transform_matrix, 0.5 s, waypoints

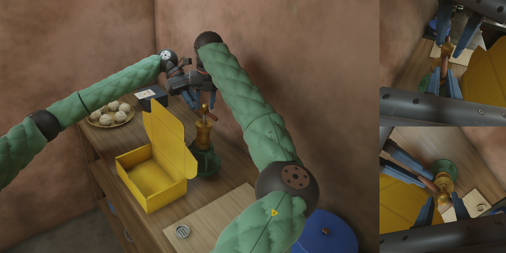R 884 200 272, -1 0 -100, 71 -71 0, 36. L 896 254 243, -17 -85 -50, -98 20 0, 13. Base. Camera 208 -313 804, 61 52 -59, 66 -75 3
right matrix: 0.707 0.707 -0.005 0.884 0.707 -0.707 -0.003 0.200 -0.006 -0.002 -1.000 0.272; gripper: 0.036
left matrix: -0.096 -0.981 -0.170 0.896 -0.491 0.195 -0.849 0.254 0.866 0.002 -0.500 0.243; gripper: 0.013
base: 0.000 0.000 0.000

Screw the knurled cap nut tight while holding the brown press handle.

right matrix: 0.680 0.733 -0.004 0.885 0.733 -0.680 0.004 0.199 0.000 -0.005 -1.000 0.272; gripper: 0.000
left matrix: -0.100 -0.980 -0.172 0.896 -0.498 0.199 -0.844 0.256 0.861 0.002 -0.508 0.245; gripper: 0.000
